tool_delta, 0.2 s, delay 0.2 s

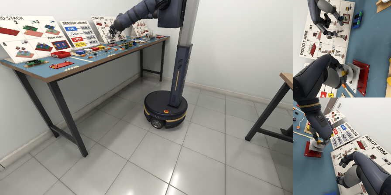R -332 162 1642, -24 96 -12, -86 -26 -43, 33, tips 15 23 125, 24 71 125, 7 71 125, -10 41 66, -22 39 60. L -364 194 1464, -43 88 -22, 46 0 -89, 5, tips 15 -33 123, 15 -62 124, 6 -45 63, -10 -42 56, -22 -42 51. Base. Camera 1127, 1 55 83, 100 -2 0

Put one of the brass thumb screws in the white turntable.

R501500499500500500499t500500500i500499500m500499500r500500499l500500500 L502501501500500500495t503484495i503517494m500500500r499500501l500500500 B500500500
